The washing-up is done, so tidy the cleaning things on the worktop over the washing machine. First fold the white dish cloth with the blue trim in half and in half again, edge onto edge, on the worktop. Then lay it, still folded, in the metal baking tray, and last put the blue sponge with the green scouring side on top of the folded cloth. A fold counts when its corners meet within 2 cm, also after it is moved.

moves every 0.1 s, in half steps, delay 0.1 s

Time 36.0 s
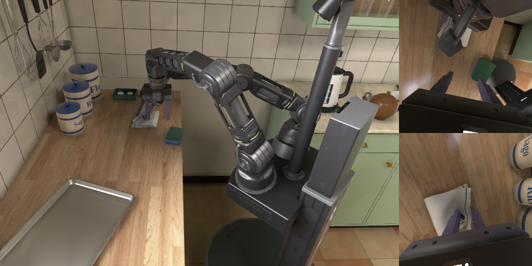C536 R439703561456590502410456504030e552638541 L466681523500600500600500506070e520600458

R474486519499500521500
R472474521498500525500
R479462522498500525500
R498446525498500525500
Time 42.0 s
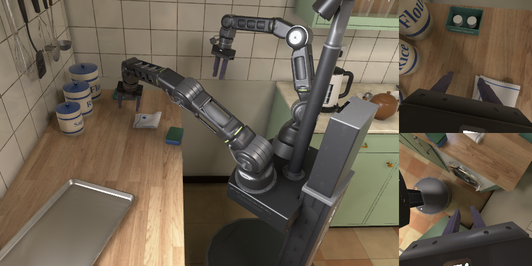C536 R532667604487598488426498567030e608598560 L426697568483594530598517504070e498630488

L591498477477506491500
L599498475473506490500
L599500475472506488500
L589504477473506490500
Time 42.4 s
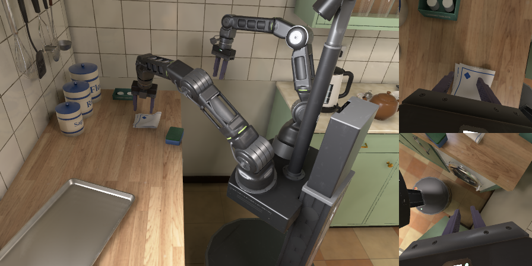C536 R532667604487598488426498567030e608598560 L445697564489598514599511497065e504621487

L576508481477504491500
L550520487486502493500
L527532491493502498487
L511536495
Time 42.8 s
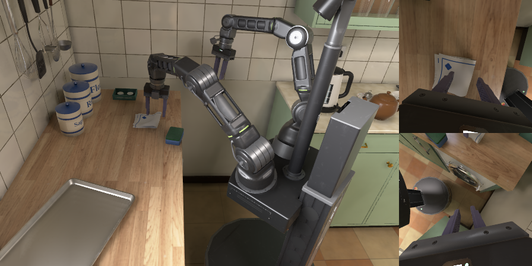C536 R532667604487598488426498567030e608598560 L459702560494600501600506493065e509618490

L503532497500500498474
L496518499
L490506501500500500473
L485498500
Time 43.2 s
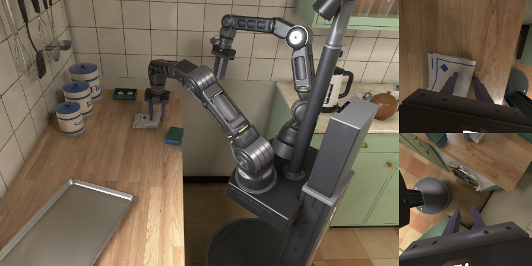C536 R532667604487598488426498567030e608598560 L459706560495600500600505493039e508619490

L485498498500500500490
L485498500500500500490
L487498499500500502490
L487498499500500502492
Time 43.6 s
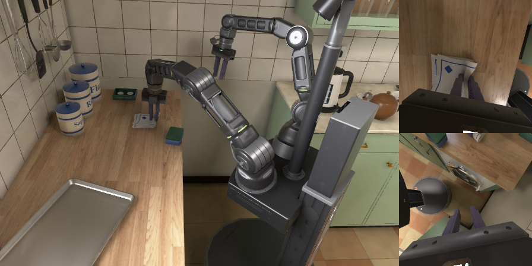C536 R532667604487598488426498567030e608598560 L455706560495600500600505493015e507621492

L487500499500500500492
L485500500
L487500499
L494500500
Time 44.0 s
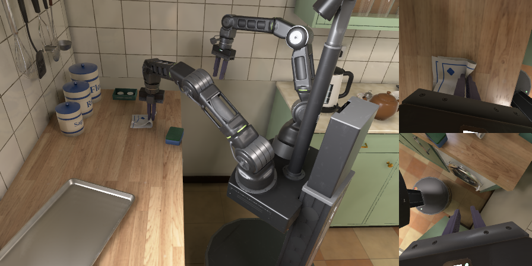C536 R532667604487598488426498567030e608598560 L452706560494600500600506493006e506624493

hold
hold
L500500498500500500514
hold
hold
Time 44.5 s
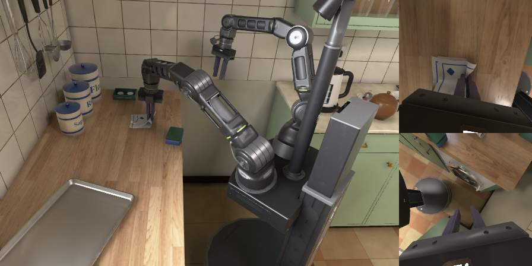C536 R532667604487598488426498567030e608598560 L451706561495600500600505493008e505625493

hold
hold
L502498500502500500497
hold
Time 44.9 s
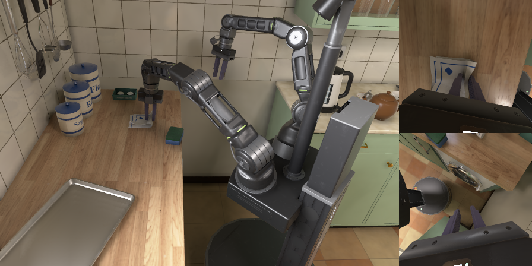C536 R532667604487598488426498567030e608598560 L451706561495600500600505493020e505625493

L501498498
L501498498500500502509
hold
L502498500500500500523
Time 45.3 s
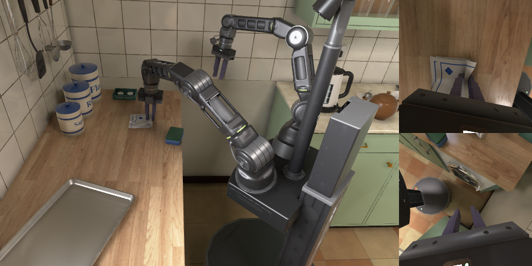C536 R532667604487598488426498567030e608598560 L451706561494600501600506493020e505624493

L500498498
L496498499500500500532
L493498498
L495500497500500500534
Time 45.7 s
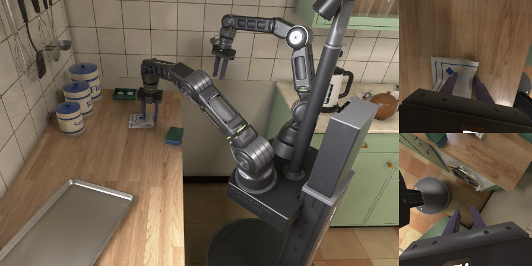C536 R532667604487598488426498567030e608598560 L450706561494600501600506493051e505625493

L495498497
L495492497500500500536
L495476497
L496462501502498500528
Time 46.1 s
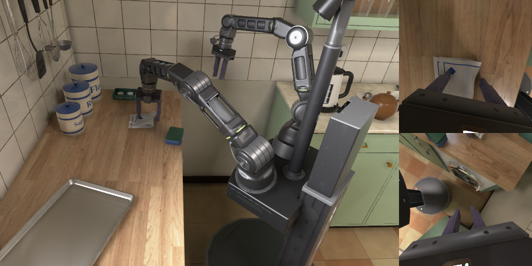C536 R532667604487598488426498567030e608598560 L449704560495600501600505493091e504626493

L489456513512494497500
L479460524521488495500
L476474527525484494500
L480486526525486494500
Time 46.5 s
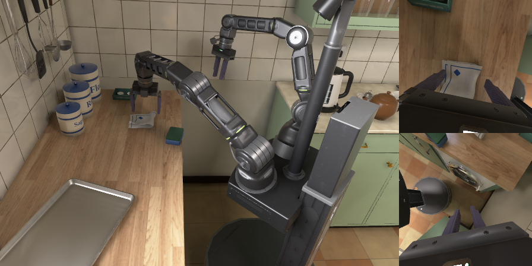C536 R532667604487598488426498567030e608598560 L445696565498599513600502502110e503627492

L489494515516492496500
L497496505
hold
hold
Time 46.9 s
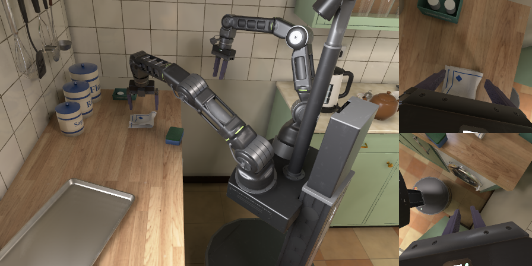C536 R532667604487598488426498567030e608598560 L443696567499598520600500506110e501628491

hold
hold
R484510487497504497500 L479500499503500505460
R464520474495512497500 L455504503509502512460
R439528462498520500500 L435508504512502515460
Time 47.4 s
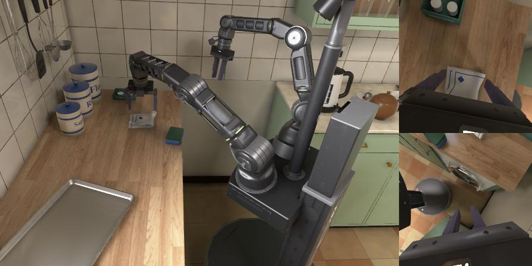C536 R529669603488598487428500569030e606598561 L440696568496598522600503505110e501628491

R424534451499526502500e453508485 L427508504513500517500
R413540444499530502500e443512479 L427510506513500517460
R407542443499532504500 L437516506510502516460
R405544442497532505500 L457522503507502513460
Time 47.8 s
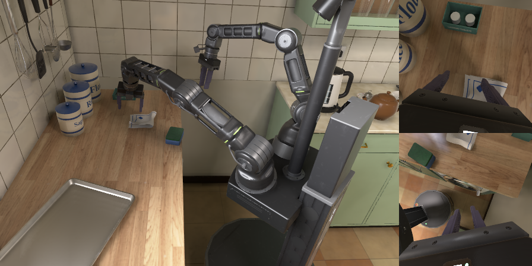C536 R512678592485598489444501583030e597600558 L424699569485594530599514505084e497633491

R407544441497532505500 L480526501504500507460
R406542439499534504500 L494530500
R405542442499534504500 L500528500
R407544443497532505500 L502516500
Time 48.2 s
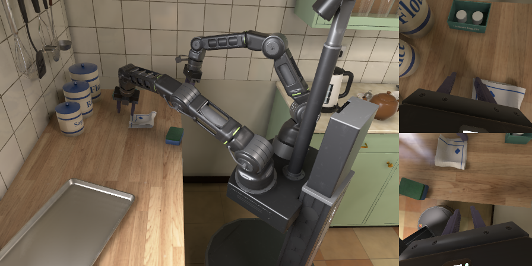C536 R490687580480598492466501594030e583605553 L420705570482593533598518505048e496637491

R412544448497530505500
R428544460499526504500
R443544469499520504500
R456546480499514502500
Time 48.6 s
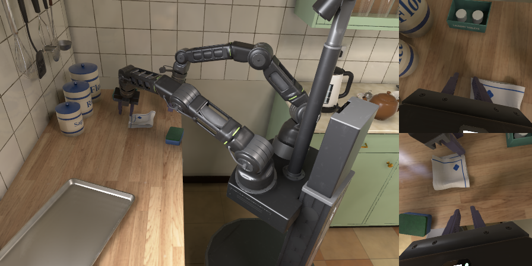C536 R473698570477597495486502599030e569615547 L420706570482592533598518505040e495637491

R464548487499510502500
R467536492500508502500
R466518494500504502500
R470506497
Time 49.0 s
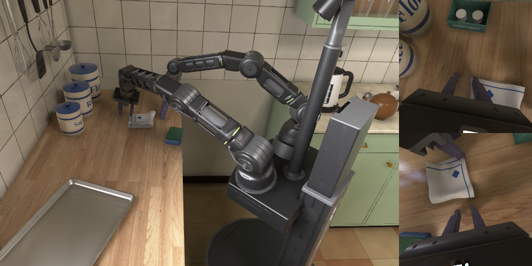C536 R464707567476597497494502600030e561624545 L420706570482593533598518505040e495637491

R477500498
R479498499
R484498500
R485498500
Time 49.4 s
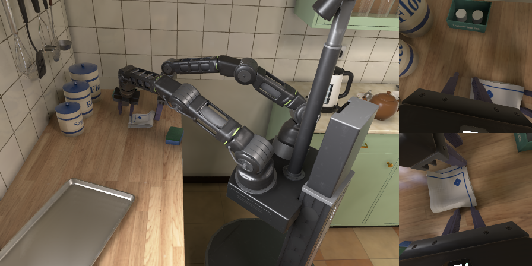C536 R458707566476597496494502600030e556631546 L420706570482593533598518505040e495637491

R487498497
R493500498
hold
hold
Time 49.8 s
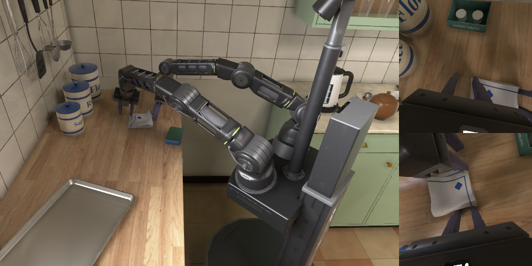C536 R455707566476597496494502600030e554636546 L420706570482593533598518505040e495637491

hold
hold
R517494504 L501502498
R533488506500498502540 L501498498
R534482514506484507540e532442498 L503496497
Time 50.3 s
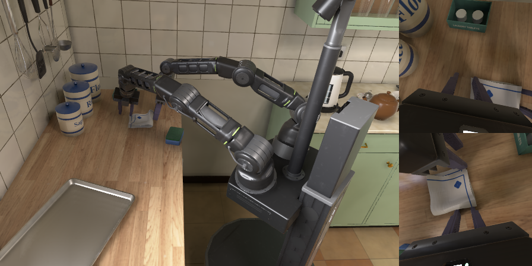C536 R458707567475597496494502600030e555634546 L420705570482593533598517505040e495637491

R528478522511468512540e534448506 L504494499
R518472539517450518540e539454525 L504476499500500500500
R508468549520436524540e541462541 L504456499
R501468551523430525540 L507442496
